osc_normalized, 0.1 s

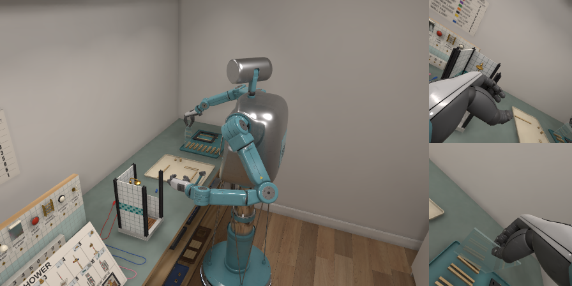R 576 -477 175, 8 0 -100, 100 1 8, 0, tips 15 37 124, 21 51 126, 4 53 124. L 268 315 281, 36 -89 -26, -93 -38 0, 31, tips 15 -23 125, 21 -70 125, 4 -70 125. Base. Camera -277 1464 1125, 28 -84 -46, -94 -34 6

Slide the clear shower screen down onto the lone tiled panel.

[-0.011, 0.017, 0.051, 0.000, 0.000, 0.000, 1.00, 0.000, 0.000, 0.000, 0.000, 0.000, 0.000, 0.000, 0.000, 0.000, 0.000, 0.000, 0.000, 0.000, 0.000, 0.000, 0.35, 0.000, 0.000, 0.000, 0.000, 0.000, 0.000, 0.000, 0.000, 0.000, 0.000, 0.000, 0.000]
